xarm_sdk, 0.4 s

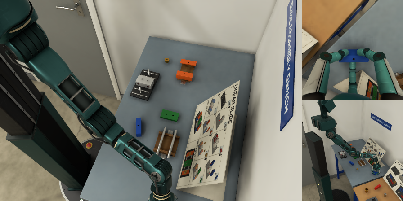R 461 -364 36, 0 0 -100, -2 100 0, 29, tips 0 -21 153, 19 11 153, -22 13 154. Base. Camera 484 -565 1128, -5 54 -84, 100 0 -6
arm.set_servo_cartesian([460.6, -363.6, 36.1, 180.0, 0.0, -179.0])
arm.set_gripper_position(166)
arm.move_thumb(0.0, -21.1, 153.3)
arm.move_index(19.0, 11.0, 152.8)
arm.move_middle(-21.7, 12.5, 153.9)
base.move(0.0, 0.0, 0.0)

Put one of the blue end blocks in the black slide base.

arm.set_servo_cartesian([469.6, -352.6, 70.4, 179.9, -0.1, -177.6])
arm.set_gripper_position(77)
arm.move_thumb(0.0, -16.1, 149.3)
arm.move_index(10.5, 6.3, 148.5)
arm.move_middle(-5.7, 3.5, 145.9)
base.move(0.1, 0.0, 0.0)
